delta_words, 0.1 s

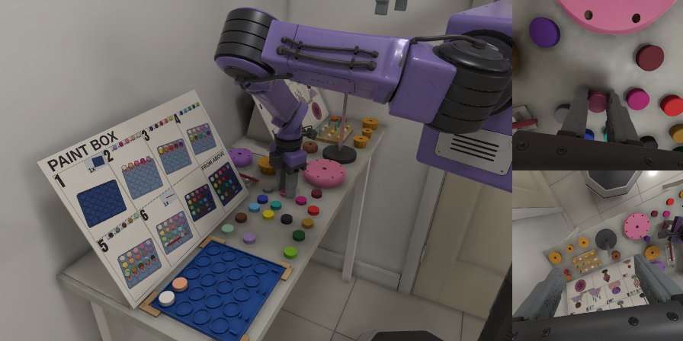R 335 120 1011, 0 100 0, -69 0 -73, 94. L 77 537 830, 0 100 0, 53 0 -85, 27. Base. Camera 1335, 0 50 87, 100 0 0

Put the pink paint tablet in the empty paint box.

R right 0 L right 1 up 6 near 1 close 4 B500500500
